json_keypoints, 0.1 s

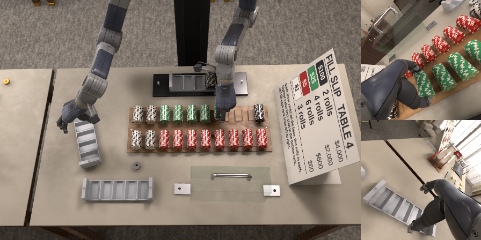R 512 -425 112, 0 0 -100, 29 -96 0, 92, tips 15 -7 125, 24 100 126, 6 100 125, -10 40 66, -21 39 60. L 420 105 55, 0 0 -100, -100 -1 0, 61, tips 15 -9 125, 24 -85 125, 7 -85 125, -10 -41 58, -21 -41 52. Base. Camera 1061 -5 1303, -43 -3 -90, -1 100 -3
{"right": {"points": [511.6, -424.4, 232.3, 495.7, -370.9, 112.2, 528.3, -478.1, 112.5], "thumb": [14.7, -6.8, 124.6], "index": [23.7, 100.3, 125.6], "middle": [6.4, 100.3, 125.4], "ring": [-9.7, 40.3, 66.2], "little": [-21.2, 39.0, 59.5]}, "left": {"points": [419.8, 104.6, 175.1, 380.0, 104.1, 54.9, 460.6, 104.9, 55.3], "thumb": [14.6, -9.5, 124.6], "index": [24.2, -84.9, 125.3], "middle": [6.5, -85.2, 125.1], "ring": [-9.9, -41.1, 57.6], "little": [-21.4, -40.8, 52.1]}, "base": [0.0, 0.0, 0.000]}

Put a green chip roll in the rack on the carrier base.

{"right": {"points": [511.7, -424.4, 232.3, 495.7, -370.9, 112.1, 528.4, -478.2, 112.4], "thumb": [14.9, -7.0, 124.9], "index": [23.7, 100.5, 125.5], "ring": [-9.7, 40.3, 66.5], "little": [-21.2, 38.9, 59.8]}, "left": {"points": [416.8, 102.7, 203.6, 384.3, 102.3, 83.5, 450.2, 103.0, 83.8], "thumb": [15.9, -32.5, 121.6], "index": [22.9, -72.4, 124.4], "middle": [6.1, -73.6, 123.2], "ring": [-10.0, -41.6, 56.6], "little": [-21.1, -40.8, 52.1]}, "base": [-0.2, 0.0, 0.000]}
